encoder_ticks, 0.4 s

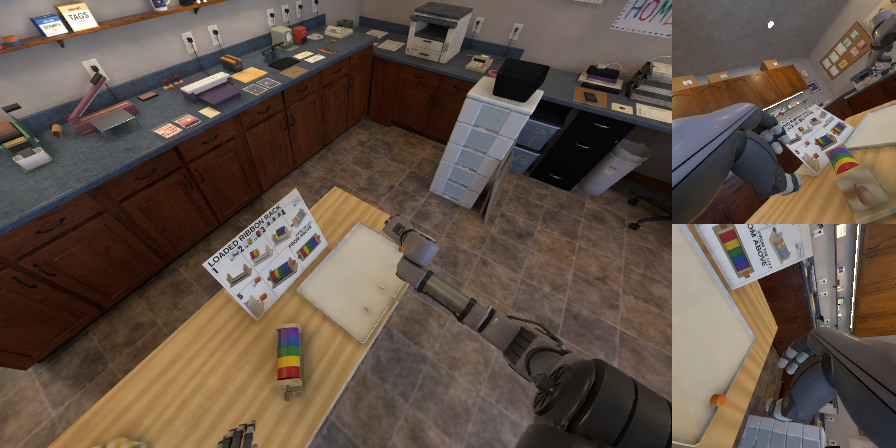R joints -10 35 96 -9 -47 8, 453 -567 215, 8 -62 -78, 100 6 6, 47, tips 15 16 124, 23 78 125, 5 78 125, -14 78 121, -35 79 109. L joints -40 3 127 83 -31 -81, 315 113 212, 58 -42 -69, -61 34 -72, 41, tips 15 -18 125, 23 -78 126, 5 -71 125, -13 -71 122, -33 -71 110. Torso joints 599. Base. Head -42 52. Camera 216 -50 946, 46 -41 -79, -67 -74 0
1934,2447,3142,1946,1515,2133,47,15,16,124,23,78,125,5,78,125,-14,78,121,-35,79,109,1592,2082,3496,2998,1692,1131,41,15,-18,125,23,-78,126,5,-71,125,-13,-71,122,-33,-71,110,599,0,0,2048,1570,2640

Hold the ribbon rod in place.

1995,2455,2998,1860,1554,2136,46,15,16,124,23,78,125,5,78,125,-14,78,121,-34,79,109,1632,2052,3389,3231,1585,852,25,15,-26,125,22,-68,126,5,-62,125,-13,-62,122,-31,-62,110,599,0,0,2048,1570,2640
